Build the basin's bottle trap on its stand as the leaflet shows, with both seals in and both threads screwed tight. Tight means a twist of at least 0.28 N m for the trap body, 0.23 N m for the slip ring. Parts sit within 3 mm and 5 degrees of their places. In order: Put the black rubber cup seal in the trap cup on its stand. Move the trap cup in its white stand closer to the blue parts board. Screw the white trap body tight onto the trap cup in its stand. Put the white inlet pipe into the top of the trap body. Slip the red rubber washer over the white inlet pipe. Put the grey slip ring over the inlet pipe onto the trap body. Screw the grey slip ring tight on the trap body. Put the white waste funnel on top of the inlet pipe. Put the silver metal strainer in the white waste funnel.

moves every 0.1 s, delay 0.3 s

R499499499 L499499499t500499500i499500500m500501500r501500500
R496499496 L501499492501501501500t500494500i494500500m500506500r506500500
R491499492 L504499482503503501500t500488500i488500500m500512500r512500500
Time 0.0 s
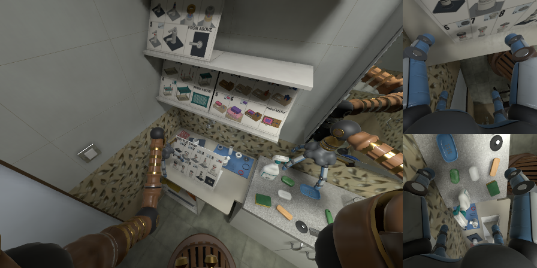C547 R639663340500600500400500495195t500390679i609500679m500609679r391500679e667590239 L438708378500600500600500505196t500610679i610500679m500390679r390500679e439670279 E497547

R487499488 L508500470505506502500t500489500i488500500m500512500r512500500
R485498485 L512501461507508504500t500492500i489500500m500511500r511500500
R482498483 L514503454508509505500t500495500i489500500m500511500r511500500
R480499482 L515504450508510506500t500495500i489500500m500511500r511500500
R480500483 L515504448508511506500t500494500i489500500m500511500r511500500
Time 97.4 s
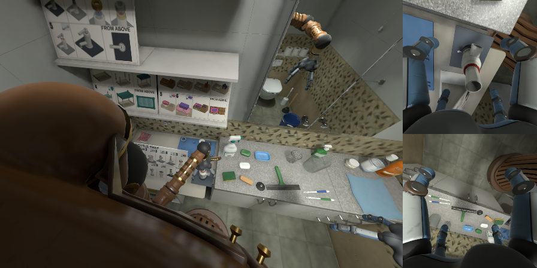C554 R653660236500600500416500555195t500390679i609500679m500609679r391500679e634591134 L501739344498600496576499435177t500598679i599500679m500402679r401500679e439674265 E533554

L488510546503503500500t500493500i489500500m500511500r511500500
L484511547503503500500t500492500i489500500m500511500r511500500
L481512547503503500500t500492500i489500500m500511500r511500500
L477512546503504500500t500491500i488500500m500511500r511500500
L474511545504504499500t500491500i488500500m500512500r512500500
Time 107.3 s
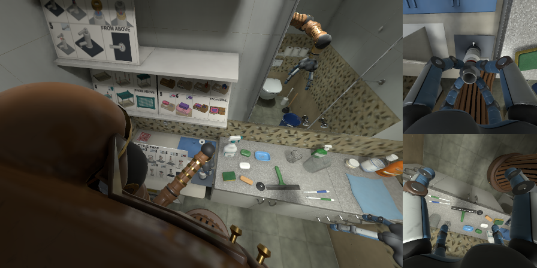C554 R653660236500600500416500555195t500390679i609500679m500609679r391500679e634591133 L502733342491600503582506556046t500533678i533501678m500468678r468500678e438674263 E533554

L499505501
L499505501
L498505500
L498505499
L498505499
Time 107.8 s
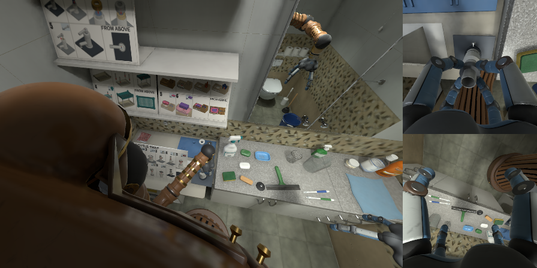C554 R653660236500600500416500555195t500390679i609500679m500609679r391500679e634591134 L502736342491600503582506556046t500533678i533501678m500468678r468500678e438674263 E533554

L499505500
L499504500
L498502500
L498500500
hold
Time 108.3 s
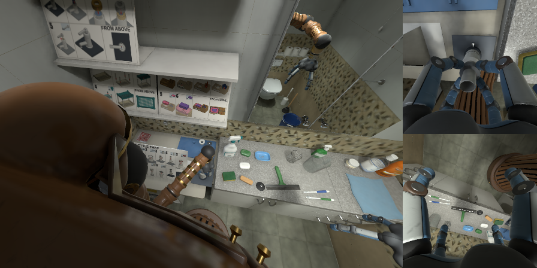C554 R653660236500600500416500555195t500390679i609500679m500609679r391500679e634591134 L502739342491600503582506556046t500532678i533501678m500468678r468500678e438674263 E533554

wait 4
Lt500492497i489501496m500510496r510501496
L498500500500499500500t500499500i499500500m500501500r501500500
Lt500501500i501500500m500499500r499500500
Lt500501500i501500500m500499500r499500500
Lt500502499i502500499m500498499r498500499
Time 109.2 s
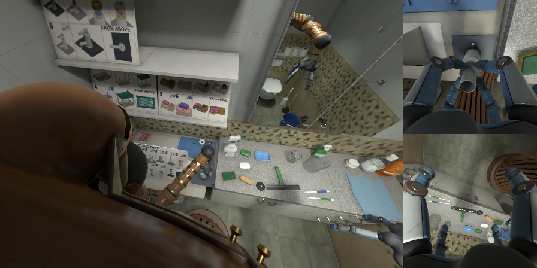C554 R653660236500600500416500555195t500390679i609500679m500609679r391500679e634591134 L502739342491600503582506556046t500533678i533501678m500468678r468501678e438674263 E533554

L498501499500500499500i502500500m500498500r498500500
L498501499499500497500t500505500i505500500m500494500r495500500
L498502500499501495500r495500501
L497503500499501494500
L497503500499500494500i502499501
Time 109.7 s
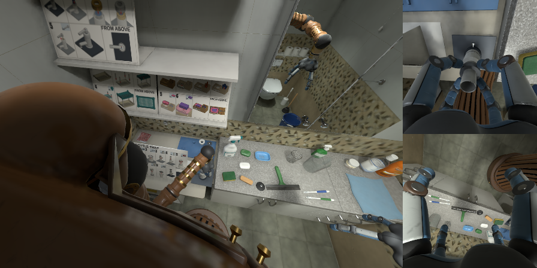C554 R653660236500600500416500555195t500390679i609500679m500609679r391500679e634591134 L502739341492600502582505557052t500536678i536501678m500464678r464501678e437674263 E533554

hold
hold
hold
Lt500498500i497500499m500501500r502499500
Lt500492500i491500499m500507500r508499500
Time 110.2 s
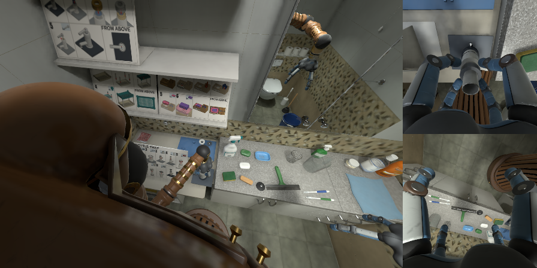C554 R653660236500600500416500555195t500390679i609500679m500609679r391500679e634591134 L502741342500600501582500557061t500540678i541500679m500460678r460501679e436673261 E533554

Lt500489500i488500500m500511501r512500500
Lt500490500i490500500m500511500r506500500
Lt500502500i501500500m500505500r500500499
Lt500493496i491500495m500508495r511501495
Lt500482491i476500487m500523488r526501487
Lt500472485i463500478m500535479r538500478
L498500500499501500500t500469483i459500475m500539475r542500474
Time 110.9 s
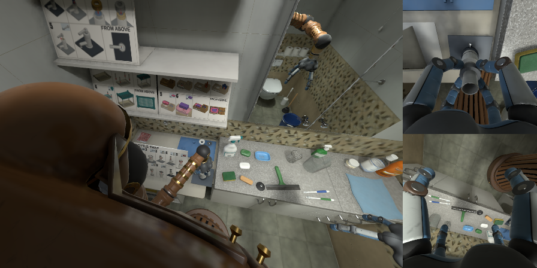C554 R653660236500600500416500555195t500390679i609500679m500609679r391500679e634591134 L502740342500600501582500557048t500534680i534500680m500467680r465500680e436673261 E533554

L498500500499508500500
L498500499500518500500
L498500499500531500500
L498501499500542500500i460502475
L498501499500548500500
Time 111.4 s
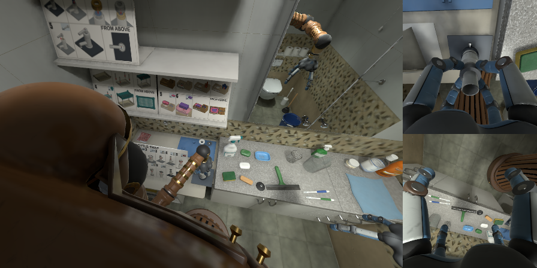C554 R653660236500600500416500555195t500390679i609500679m500609679r391500679e634591133 L502741342500600500585500552044t500532678i531499678m500469678r468500678e436673261 E533554

L498501499500550500500e490499509
L498501499500551500500
L498501499500551500500
L498501498500551500500
L498501498500551500500e490498510
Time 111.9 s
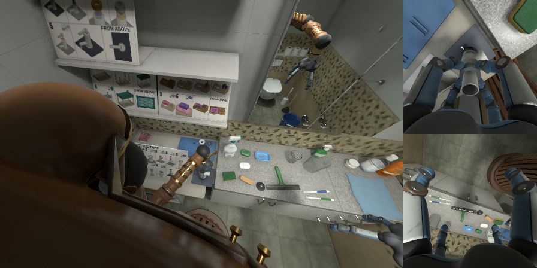C554 R653660236500600500416500555195t500390679i609500679m500609679r391500679e634591133 L502741342500600500598500479044t500532678i531500678m500469678r468500678e432673264 E533554

L498501499500551500500
L497501499500551500500
L497501499500552500500e488498513
L497501499500553500500
L497501499500554500500
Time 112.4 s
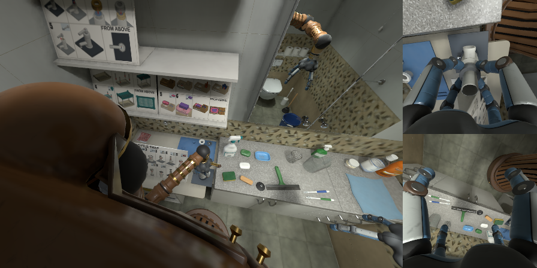C554 R653660236500600500416500555195t500390679i609500679m500609679r391500679e634591133 L502741342501600500538500408044t500532678i532499678m500469678r468499678e427672269 E533554

L498501499501554500500e486495516
L498501499501553500500
L497501499500553500500e484494521
L497501499500554500500
L497501499500554500500e482491527
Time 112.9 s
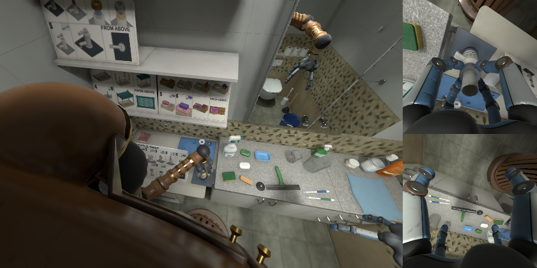C554 R653660236500600500416500555195t500390679i609500679m500609679r391500679e634591133 L502741342500600500435500424044t500532678i532499678m500468678r468499678e419670278 E533554

L498501499500553500500i460503475r541502474
L498501499500553500500e481487534
L497501499500554500500
L497501499500554499500
L498501499500554499500e483478545
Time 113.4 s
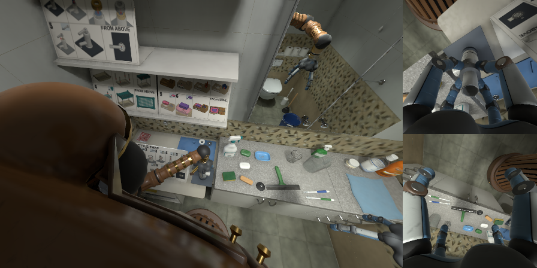C554 R653660236500600500416500555195t500390679i609500679m500609679r391500679e634591133 L502741341500600500400500505044t500532678i531499678m500468678r468499678e412666289 E533554

L498501499500553500500
L498501499500553500500
L498501500499554500500
L498501500499554500500e498466555
L498501500500553499500
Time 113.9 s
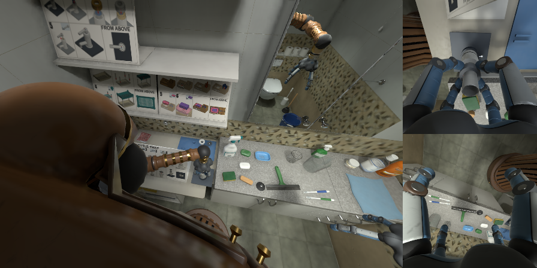C554 R653659236500600500416500555195t500390679i609500679m500609679r391500679e634591133 L502741341500600501451499587044t500532678i531499678m500469678r468500678e403655312 E533554

L498501500500552499500
L498501499499549500500e508473537
L498501499499547500500e505487518
L498500499500547500500e501497505
L498500499500542500500e499502498
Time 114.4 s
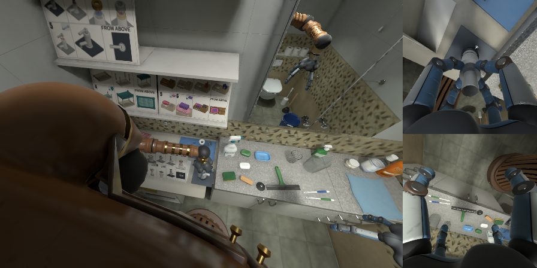C554 R653660236500600500416500555195t500390679i609500679m500609679r391500679e635591133 L502742341500600501548499588044t500532678i531499678m500469678r468500678e403638340 E533554

L498501499500532500500e498507491
L498501499500520500500e497509488
L498501499500509500500
hold
hold
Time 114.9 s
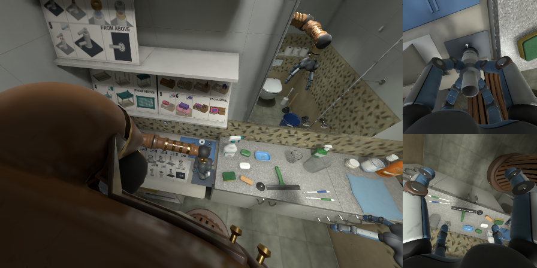C554 R653660235500600500416500555195t500390679i609500679m500609679r391500679e634591133 L502742341500600500596500528044t500532678i531500678m500469678r468500678e404636342 E533554

L498500499t500482491i474502487m501525487r526501487e499505494
Lt500497499i495500499m500505499r505500499e498509488
Lt500501500i501500500m500499500r499500500e498509488
Lt500501500i501500500m500499500e499508490
Lt500501499i501500499m500498499r499500499
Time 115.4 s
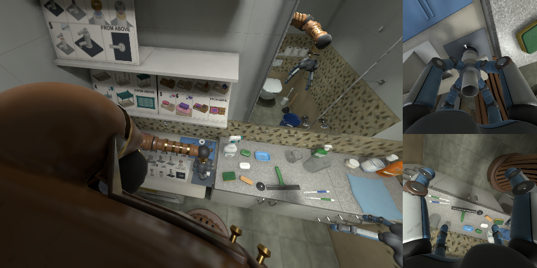C554 R653660235500600500416500555195t500390679i609500679m500609679r391500679e634591133 L502742341500600500598500520044t500532678i532500678m500469678r468500678e403637340 E533554

L498501500500498500500t500501499i501500499m500498499r498500499
L498501500500491500500t500505500i506500500m500493500r493500500
L498500500500482500500t500506500i507500500
L499500499500470500500i505500501m500495501
L499500499500459500500t500501500
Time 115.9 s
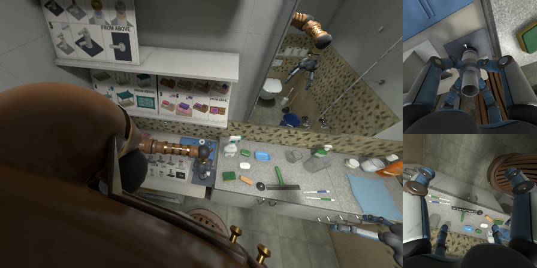C554 R653660235500600500416500555195t500390679i609500679m500609679r391500679e634591133 L502742341500600500598500520051t500536679i535500678m500466678r465500678e402640336 E533554

L499500499500452500500
L499500499500449500500
L500500500500448500500
L500500500500448501500
L499500499500448501500
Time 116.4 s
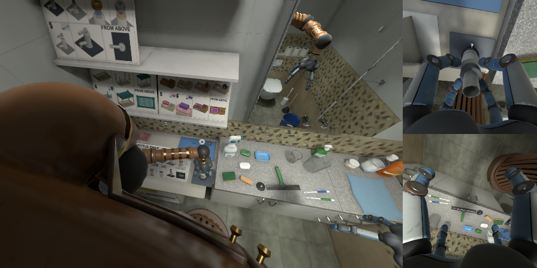C554 R653659235500600500416500555195t500390679i609500679m500609679r391500679e634591133 L502742341500600500568500574062t500541679i541500679m500460679r459500679e402651318 E533554

L499500499501447501500
L499500500500448501500
L499499500500448501500
L499500500500448501500
L499500499500448500500
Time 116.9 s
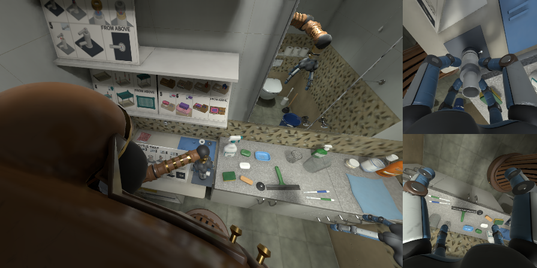C554 R653660236500600500416500555195t500390679i609500679m500609679r391500679e634591133 L502742341501600500474500597062t500541679i541500679m500460679r459500679e409664293 E533554

L499500499500448500500
L499500500500448500500e515505483
L498500500500448501500
L498500499500448501500
L499499500500448500500
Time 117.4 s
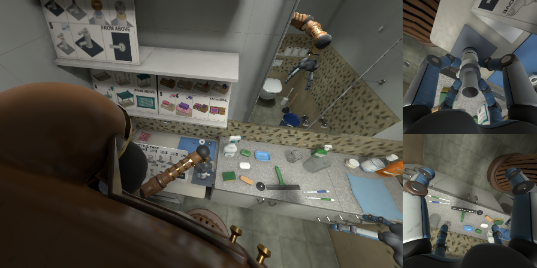C554 R653660236500600500416500555195t500390679i609500679m500609679r391500679e634591133 L502742341501600500405501531062t500541679i541500679m500460679r459500679e419669278 E533554

L500499500500448500500
L499500500500448500500e511503491
L498500500500449500500
L498499500500450499500
L499499500500451499500
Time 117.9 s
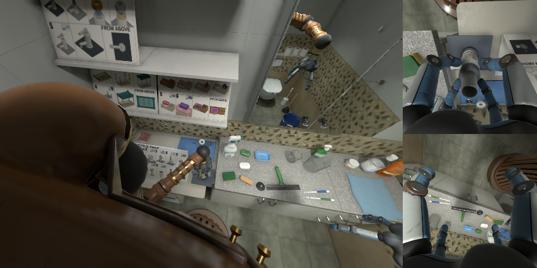C554 R653660236500600500416500555195t500390679i609500679m500609679r391500679e634591133 L502742342500600500422500437062t500541679i541500679m500460679r459500679e426672269 E533554

L499500499499451500500
L499500499499450500500
L499500500500450500500e507501495
L499500500500450500500
L498500499500450500500
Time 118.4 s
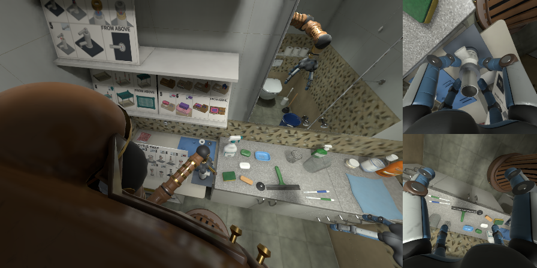C554 R653660236500600500416500555195t500390679i609500679m500609679r391500679e635591134 L502742342500600500507500400062t500541679i541500679m500460679r459500679e432673264 E533554

L498499500500450500500
L499499500500451500500
L499499500500451500500
L498500499500451500500
L498500499500452500500e504500496
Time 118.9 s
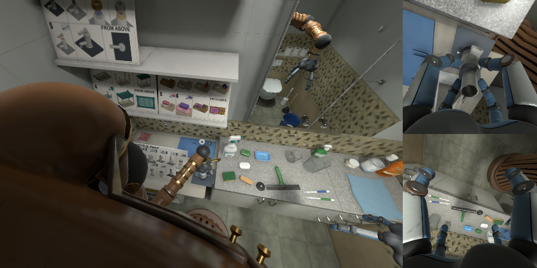C554 R653660236500600500416500555195t500390679i609500679m500609679r391500679e634591134 L502742342500600500585500448062t500541679i541500679m500460679r459500679e436673261 E533554

L499500499500459500500
L499500500500470500500
L499500500500482500500
L499500500500492500500
hold
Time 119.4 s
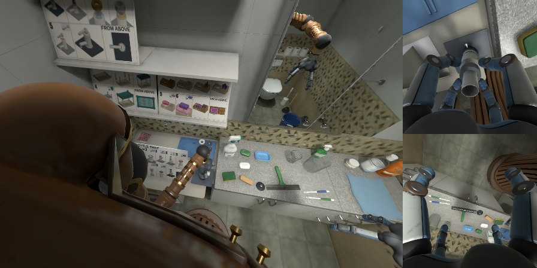C554 R653660236500600500416500555195t500390679i609500679m500609679r391500679e634591134 L502742341500600500592500539062t500541679i541500679m500460679r459500679e440673258 E533554

hold
L498499499t500498500i497500500m500502500r502500500
Lt500492500i492500500m500508500r508500500
Lt500488500i487500500m500512500r512500500
Lt500495500i496500500m500504500r505500500
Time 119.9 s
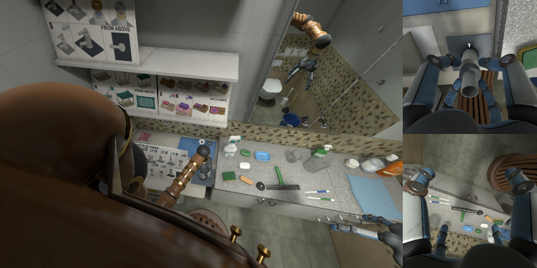C554 R653660236500600500416500555195t500390679i609500679m500609679r391500679e634591134 L502742342500600500587500549062t500541679i541500679m500460679r459500679e440673258 E533554

Lt500494497i490500495m500509496r509500496
Lt500483490i475500485m500524486r524500486
Lt500473484i462500475m500537476r536500477
Lt500473484i462500476m500536477r536500477
L498498500500501500500
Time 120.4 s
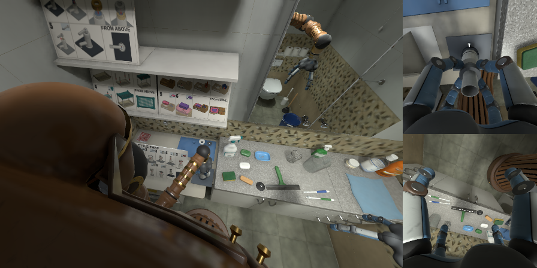C554 R653660236500600500416500555195t500390679i609500679m500609679r391500679e634591133 L502742341500600500587500549047t500534679i533500679m500468678r467500678e440673258 E533554

L498498500500508500500i463501477
L498498500500517500500
L499498500501530500500
L499498500501542500500
L498498500500548500500
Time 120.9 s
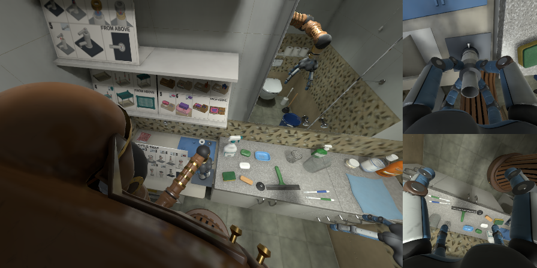C554 R653660236500600500416500555195t500390679i609500679m500609679r391500679e634591133 L502742341500600500591500541044t500533678i532499678m500469677r468500677e440673258 E533554

L498498500500550500500
L498498500500550500500e491499508
L498498499500550500500
L498499499500550500500
L498499499500549500500
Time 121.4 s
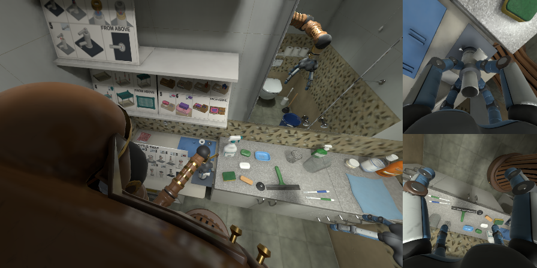C554 R653660236500600500416500555195t500390679i609500679m500609679r391500679e634591133 L502742342500600500592500461044t500533678i532500678m500469677r468500677e437673260 E533554

L498498499500549500500
L498498499500550500500
L498498499499550500500e491499510
L498498499499550500500
L498498499500550500500
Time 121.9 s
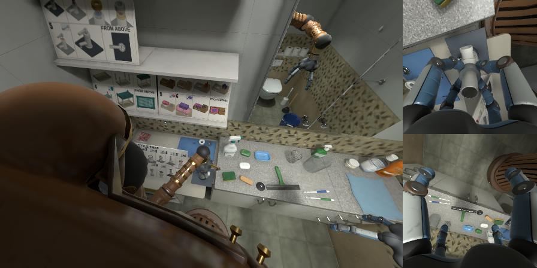C554 R653660236500600500416500555195t500390679i609500679m500609679r391500679e634591133 L502742342500600501523501403044t500532677i532500678m500469677r468500677e432673263 E533554

L498498499500551500500
L498499499500552500500
L498499499500552500500e488498513
L497499499500552500500t500475486i463503477m501536477r535501478
L497499499500552500500
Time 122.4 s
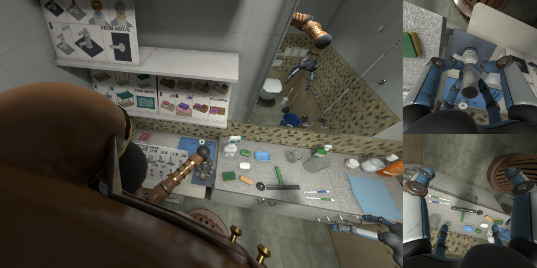C554 R653660236500600500416500555195t500390679i609500679m500609679r391500679e634591133 L502743342500600500433500426044t500532677i532499678m500469677r468500677e428672268 E533554

L497499499500552500500
L497499499500553500500e486495518
L497499499500554500500
L497499500500555500500
L497499500500555500500e483492527
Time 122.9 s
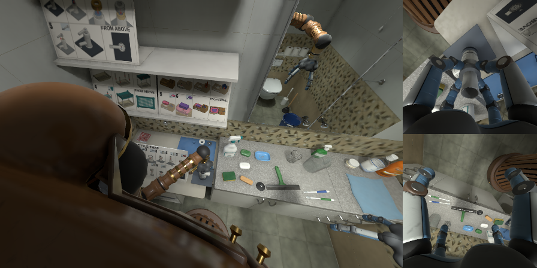C554 R653660236500600500416500555195t500390679i609500679m500609679r391500679e634591133 L502743341501600500401501516044t500532677i532500678m500469677r468500677e421670275 E533554

L497499499501553500500
L497499499501550500500
L497498500500541500500
L497498500500529500500
L497498500500517500500
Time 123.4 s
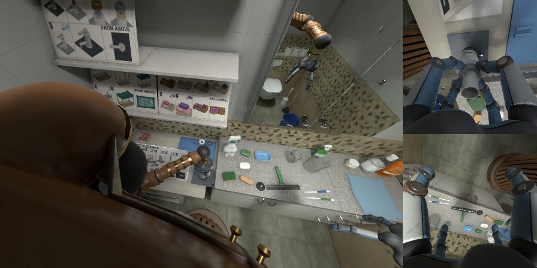C554 R653660236500600500416500555195t500390679i609500679m500609679r391500679e634591133 L502743341500600500462500592044t500532677i532500678m500469677r468500677e412666288 E533554

hold
hold
L497498500500501499500
L497498500500506499500
L498498500500513500500
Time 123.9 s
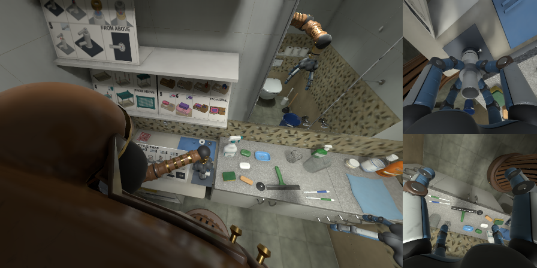C554 R653660235500600500416500555195t500390679i609500679m500609679r391500679e634591133 L502743341500600500500500600044t500532677i532500678m500469677r468500677e408663297 E533554

L498498500500524500500e492490523
L497498500500533500500
L497498500500532500500
L497498500500527500500
L498498500500523500500
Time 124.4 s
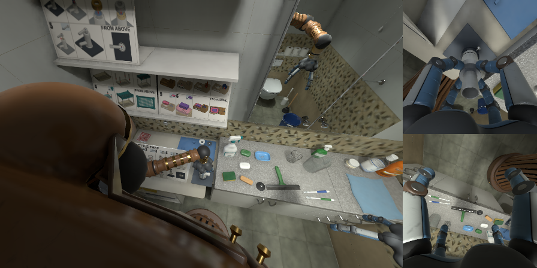C554 R653660236500600500416500555195t500390679i609500679m500609679r391500679e634591133 L502743341500600500528500596044t500533677i532500678m500469677r468500677e406660302 E533554

L498498500500521499500
L498498500500518499500
L498498500500514500500
L498498500500511500500
L498499500500510500500
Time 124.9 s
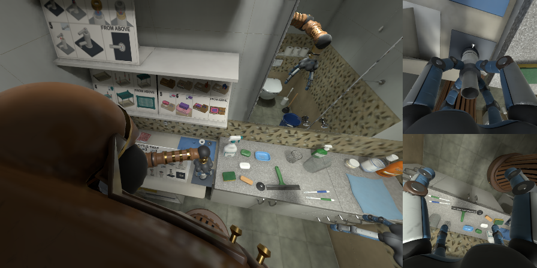C554 R653660235500600500416500555195t500390679i609500679m500609679r391500679e634591133 L502743341500600500571500570044t500533677i532500678m500469677r468500677e402652317 E533554

L498499500500508500500
L498498500500507499500
L498498500500507499500
L498499500500507500500
L498498500500505500500t500474485i463504477m503535478
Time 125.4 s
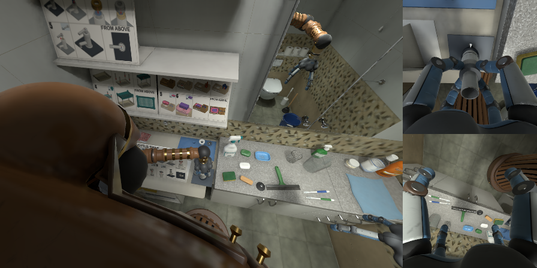C554 R653660235500600500416500555195t500390679i609500679m500609679r391500679e634591133 L502743341500600500582500558044t500533677i532500678m499469677r468501677e402650322 E533554

L498498500500504500500
L499498500500503500500
L499498500500503500500
L498498499500503500500
L498498499500503500500
